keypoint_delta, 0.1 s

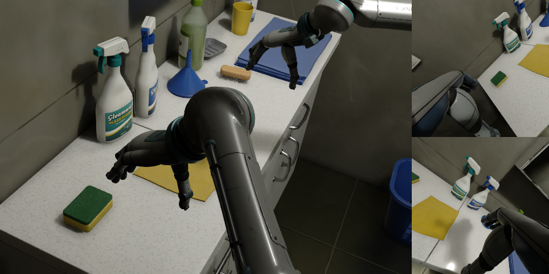R 211 585 990, 0 100 0, -83 0 56, 93, tips 15 -10 122, 21 103 119, 4 105 123, -13 105 119, -28 101 98. L -22 560 575, 0 100 0, 83 0 -56, 93, tips 15 10 122, 21 -103 119, 4 -105 123, -13 -106 119, -28 -102 98. Camera 1689, 7 62 78, 99 -10 0

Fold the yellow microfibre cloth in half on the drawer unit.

Rt500501500i500499500m500499500r500499500l500499500 Lt500499500i500501500m500501500r500501500l500501500
